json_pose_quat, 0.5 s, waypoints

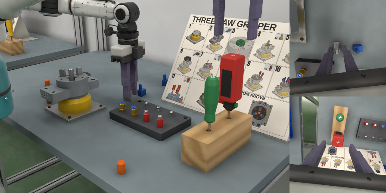R 577 -335 279, 0 0 -100, -25 97 0, 70. L 509 49 30, 0 0 -100, 88 48 0, 27. Base. Camera 53 -853 414, 46 81 -37, 86 -50 -3
{"right": {"position": [0.577, -0.335, 0.279], "rotation": [0.001, 0.126, -0.992, 0.001], "gripper": 0.070}, "left": {"position": [0.509, 0.049, 0.030], "rotation": [0.002, -0.512, -0.859, 0.000], "gripper": 0.027}, "base": [0.000, 0.000, 0.000]}

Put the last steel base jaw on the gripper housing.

{"right": {"position": [0.577, -0.335, 0.278], "rotation": [0.002, 0.126, -0.992, 0.002]}, "left": {"position": [0.506, 0.050, 0.029], "gripper": 0.000}}
